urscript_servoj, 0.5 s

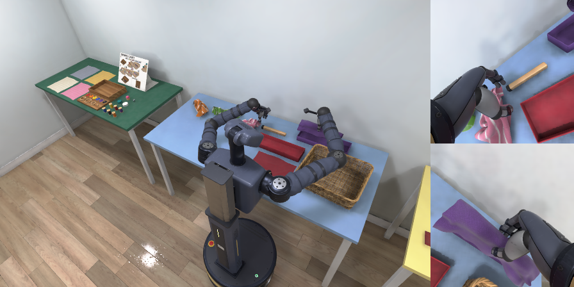R joints 97 32 -85 70 73 -67 34, 718 -180 184, 3 1 -100, 99 13 3, 28, tips 16 16 125, 21 61 127, 3 58 127, -12 55 122, -28 51 109. L joints 74 38 -54 98 50 -93 48, 621 190 159, 0 0 -100, -100 -4 0, 52, tips 15 -14 124, 23 -80 126, 6 -81 125, -10 -40 66, -21 -39 59. Torso joints 580. Base. Camera -659 -534 1336, 53 50 -69, 61 -79 -10
servoj([1.7017, 0.5604, -1.4904, 1.2204, 1.2683, -1.1650, 0.5848]) # right
rq_move(181) # right
set_thumb([0.016, 0.016, 0.125]) # right
set_index([0.021, 0.061, 0.127]) # right
set_middle([0.003, 0.058, 0.127]) # right
set_ring([-0.012, 0.055, 0.122]) # right
set_little([-0.028, 0.051, 0.109]) # right
servoj([1.2948, 0.6569, -0.9479, 1.7034, 0.8735, -1.6272, 0.8328]) # left
rq_move(117) # left
set_thumb([0.015, -0.014, 0.124]) # left
set_index([0.023, -0.080, 0.126]) # left
set_middle([0.006, -0.081, 0.125]) # left
set_ring([-0.010, -0.040, 0.066]) # left
set_little([-0.021, -0.039, 0.059]) # left
set_torso([0.580])
set_base([0.000, 0.000, 0.0000])

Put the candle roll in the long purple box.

servoj([1.6353, 0.4650, -1.5281, 0.9545, 1.3086, -1.0009, 0.4084]) # right
rq_move(220) # right
set_thumb([0.016, 0.036, 0.122]) # right
set_index([0.021, 0.050, 0.124]) # right
set_middle([0.004, 0.051, 0.124]) # right
set_ring([-0.013, 0.052, 0.121]) # right
set_little([-0.028, 0.050, 0.109]) # right
servoj([1.2955, 0.5234, -1.0218, 1.4907, 0.7950, -1.5031, 0.8060]) # left
rq_move(115) # left
set_thumb([0.015, -0.013, 0.124]) # left
set_ring([-0.010, -0.041, 0.065]) # left
set_torso([0.581])
set_base([0.000, 0.000, -0.0001])
